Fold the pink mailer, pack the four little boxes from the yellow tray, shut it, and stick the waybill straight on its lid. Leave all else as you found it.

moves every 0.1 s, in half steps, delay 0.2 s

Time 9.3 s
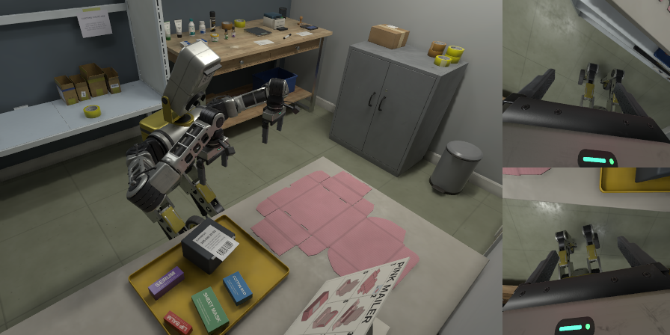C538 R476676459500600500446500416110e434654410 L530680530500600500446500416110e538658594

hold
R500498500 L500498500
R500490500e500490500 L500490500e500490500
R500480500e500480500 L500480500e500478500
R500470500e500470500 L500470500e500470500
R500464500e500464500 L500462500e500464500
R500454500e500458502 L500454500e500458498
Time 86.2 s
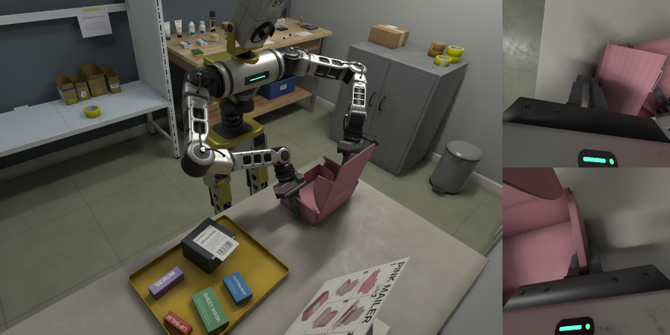C538 R552702442539583460428501431009e467640433 L598693488486590459433461437014e616629581

L546484536468494520530
L530484520480494506500
L500498494492492496500
L478512472498490488489
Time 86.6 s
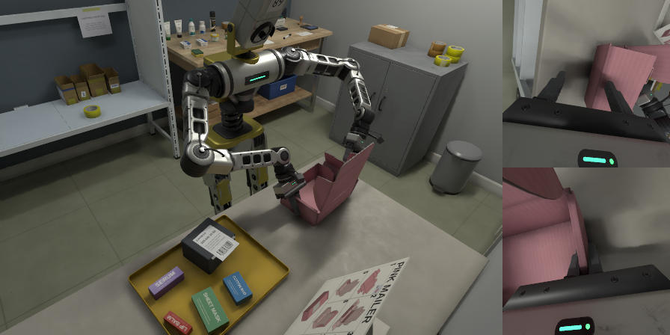C538 R552702442539583460428501431009e467640433 L605690494472573438445434448074e613630597

L468514462496492490500
L468508462492492494493e506504474
L468502464492490494500
L464498462492490490500
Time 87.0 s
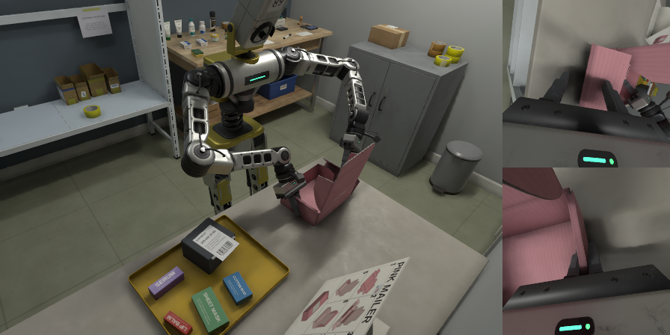C538 R552702442539583460427501431009e468640433 L599691488481572433444436447055e614631593

L466498466498490484500
L474496470502488476500
L480496474506488470500
L482500476510490466500
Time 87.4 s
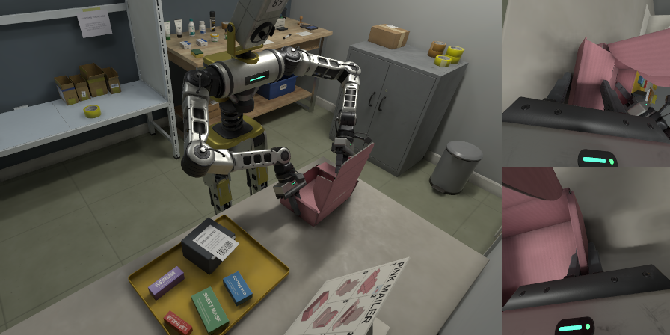C538 R552702442539583460427501431009e468640433 L593690482492571430442440445056e614635587

L484504480516494462500
L490508486520496464500
L496508492514498478500
L500504496506498492500
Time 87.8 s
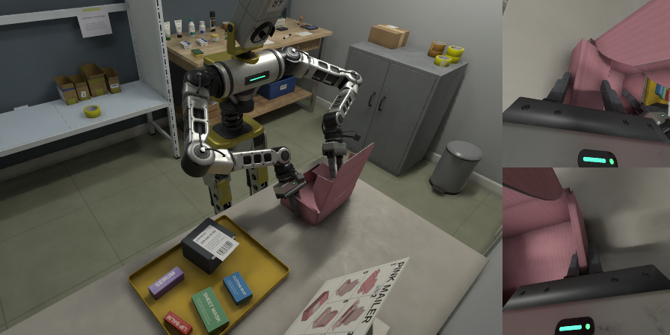C538 R552702442539583459427501432009e468640433 L589690477516576437433462437056e614639573

hold
hold
L500510498508502494496
L498516498514502486487
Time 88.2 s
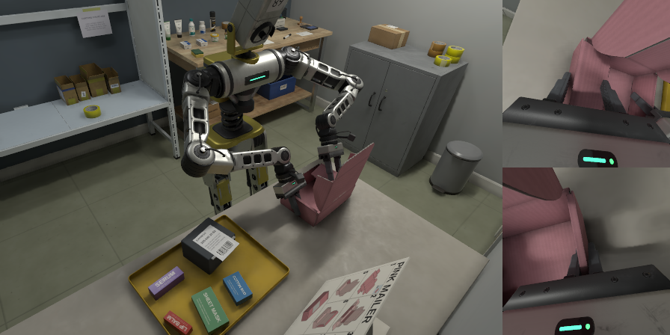C538 R552702442539583459427501432009e468640433 L589691477522578441431469434056e613640571

L498522498520500480500
L498528500524500476490
L504532504528502472490
L502532506528502472490
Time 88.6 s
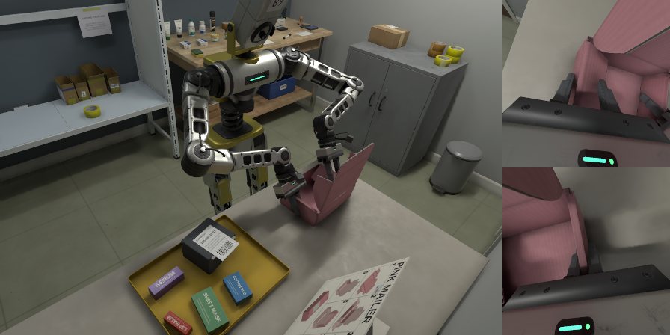C538 R552702442539583459427501432009e468640433 L590694477534581452429490431035e612640562

L508522510518500484490
L504516508506500498490
L506510508498500506490
L508510508496500508490
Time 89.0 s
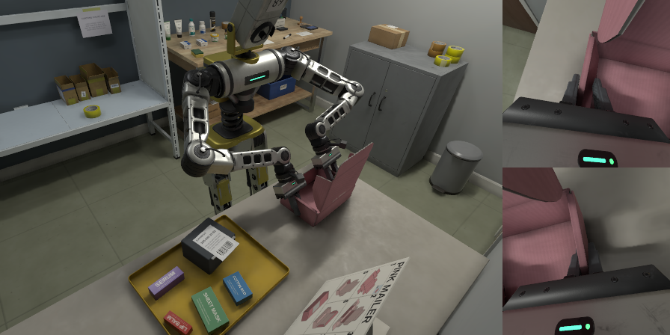C538 R552702442539583459427501432009e468640433 L591697479544581462428507431023e611640556

L508510508498500508490
L506510506500498506492
L504512506502498502493
L504516504
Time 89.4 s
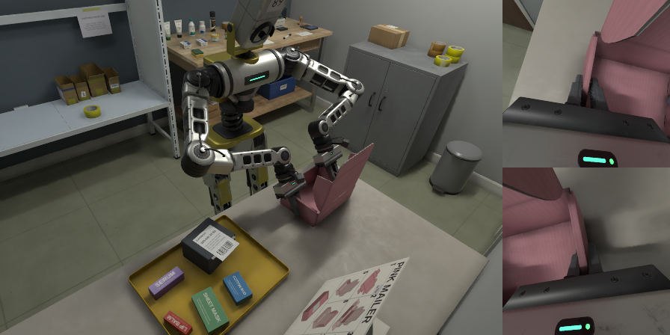C538 R552702442539583459427501432009e468640433 L591697479538581456427498432013e612640561

L502524504
L502532504
L502542504
L502552504
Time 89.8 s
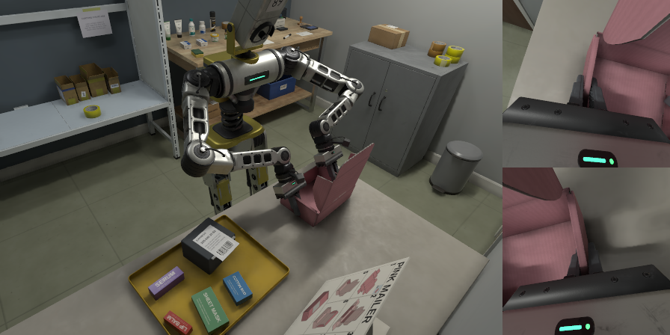C538 R552702442539583459427501432009e468640433 L591697479539581456427497431011e612640561

L502558504
L500550502
L502540502
L502538502
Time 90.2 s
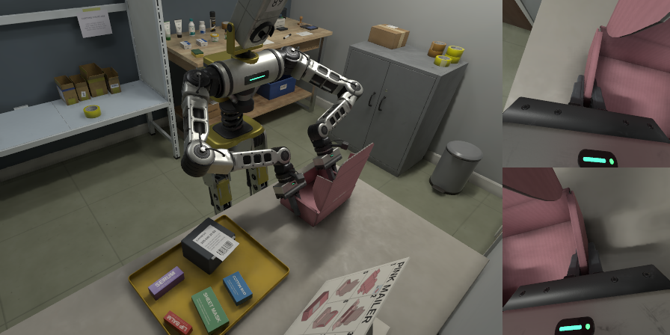C538 R552702442539583459427501432009e468640433 L592702480540581457427499431010e611642561

hold
hold
R502506500
R504502500 L502532502500500502497
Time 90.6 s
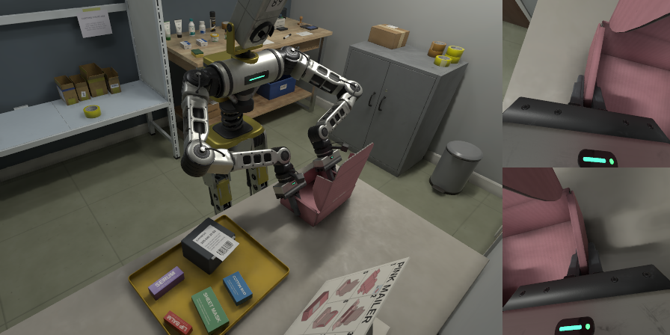C538 R552702442539583459427501432009e468640433 L592702480539581457428499431009e611643561

R504500500 L502518502
R500500498 L498506500
R478500484 L478502486
R454500466 L452500468
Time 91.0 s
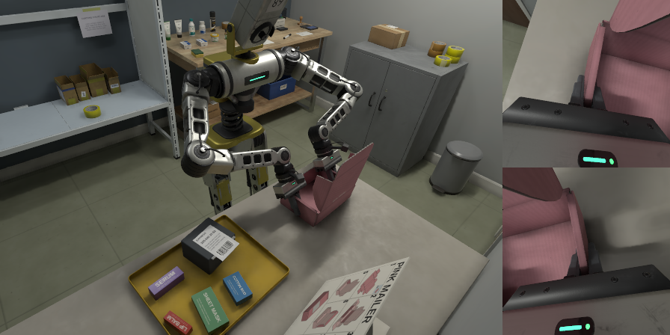C538 R552702442539583459427501432009e468640433 L592702480539582458428499431009e611642561

R432500452 L432502454
R426502448 L424502448
R434504454 L428502454
R446504464500500498514 L440502464500500502511
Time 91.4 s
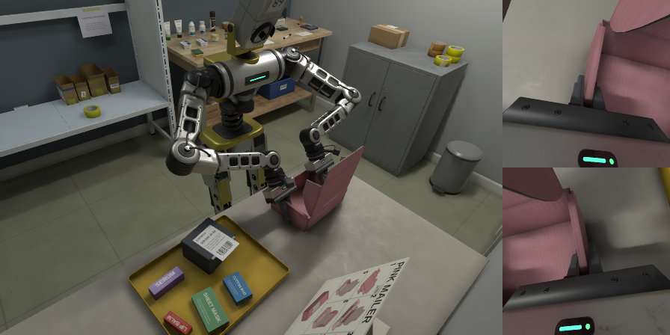C538 R539702433539582459427501431009e452637432 L579702471539582458428499431009e605646547

R468504480500500498511 L464502478
R490504492
hold
R500506500500502500506 L502502500498502500506
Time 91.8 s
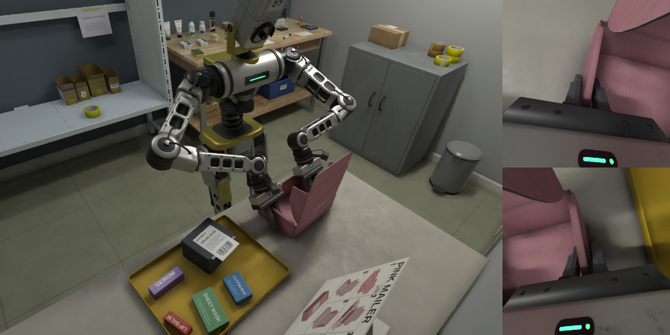C538 R532702428540582460428502431020e443634432 L570702466539582458428499431020e600648539

R498504500 L500500500
R496496502 L500492504500500500500
R490458508500500500500 L492458510502500500500
R486418512502500502507 L484420514504500502507
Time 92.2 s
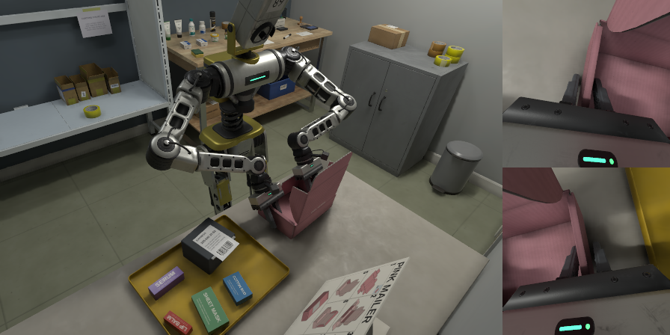C538 R531701428540583460427502431026e443634432 L570701466538582458427498431026e600647540

R472400520508500508500 L476406528508500508500
R456406526512500514507 L474410542514500512507
R448422530514500518500e468450504 L474426552518500512500e516450494
R450442530514500518500 L478444552518500512500e514452496
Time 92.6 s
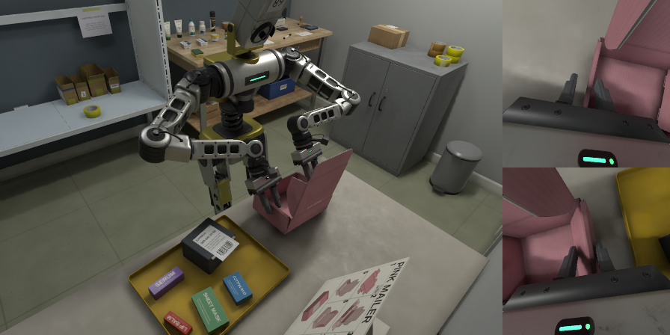C538 R525682432535586464427501432040e437624432 L566683472533587463427498431040e603640538

R468468518510500512500 L488470534514500508500
L496490512
L500500502
hold
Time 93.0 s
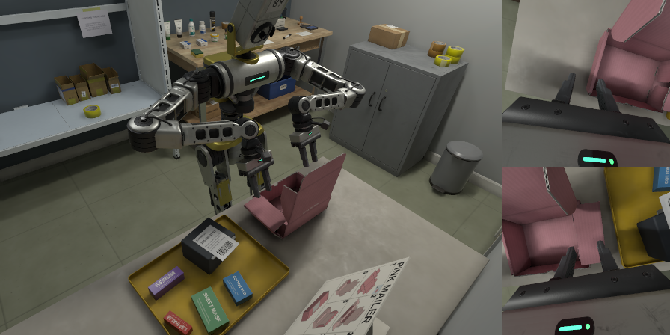C538 R518674436528591470427500431040e433619433 L562675479528591471427501432040e605633538

hold
hold
R500500500
L500502500
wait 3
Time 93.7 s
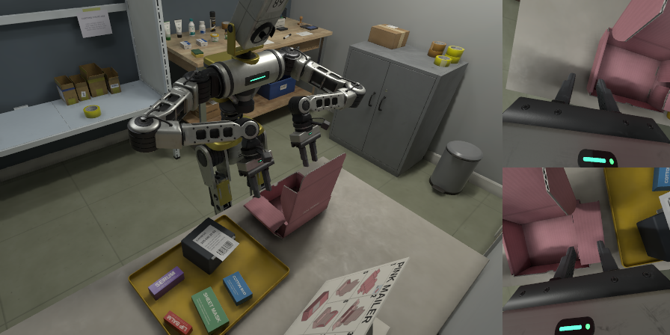C538 R518674436528591470427500431040e433619433 L562675479528591471427501431040e605633538

R500518480518502484520 L506526466488504492492
R500536458536504470537 L512556436476508486489
R496544450542506462500 L512582434478508486500
R498542460542506460503 L512592448486506490488
R496546474538504460500 L514586468490504494500
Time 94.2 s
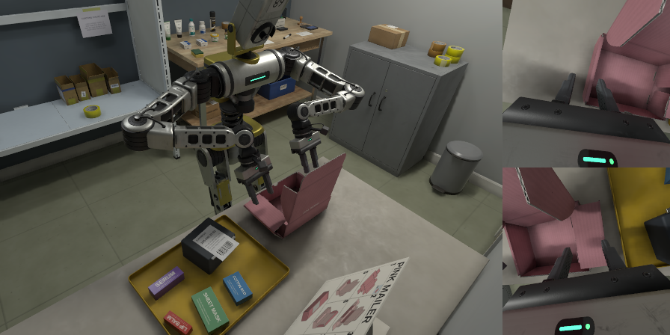C538 R518681429543590489428527436077e423621438 L565686469534585459425498434040e603638536

R494546484532502462500 L514572482494502496480
R494530490518502476500 L508548494
R498510494504502492506 L500534502
R502502498500500500514 L500528502
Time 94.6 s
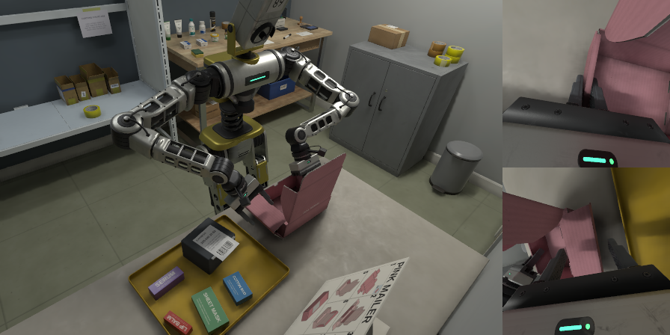C538 R517689425564577507437557447074e417623442 L567699464536581454424498436009e600643537

L500520502500500502497
L500512502500500502506
R500500498500500500486 L500512502500500500505
hold
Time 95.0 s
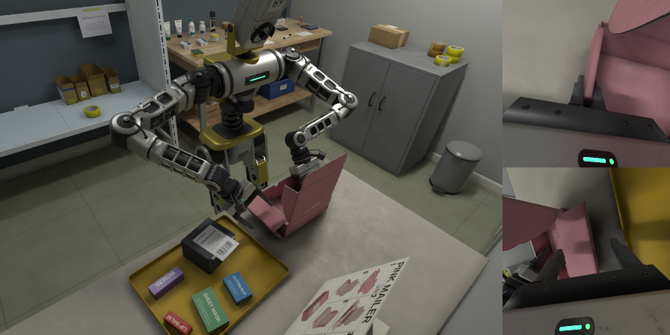C538 R517689425564576507437557447088e417623442 L567701464536581455423498436009e600644537

hold
hold
hold
R512506498498504498487
R522508498496506496482
